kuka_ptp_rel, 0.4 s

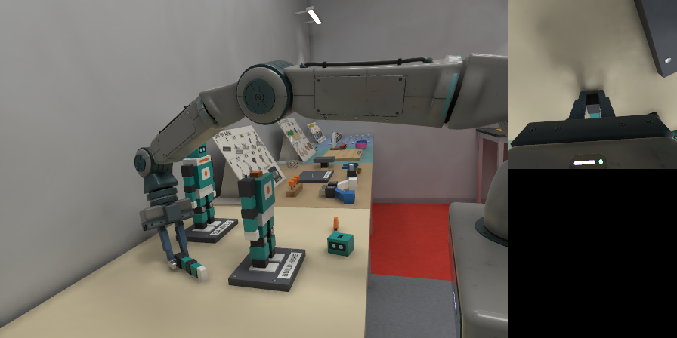R joints -2 76 -10 42 17 80 18, 704 14 18, -28 13 -95, -42 -91 0, 23. Torso joints 466. Base. Camera 193 519 321, 49 -85 -17, -87 -48 -9

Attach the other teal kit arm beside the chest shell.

PTP_REL {A1 0.03, A2 0.04, A3 -0.01, A4 -0.58, A5 -0.06, A6 0.77, A7 0.19}
GRIP(12.7)
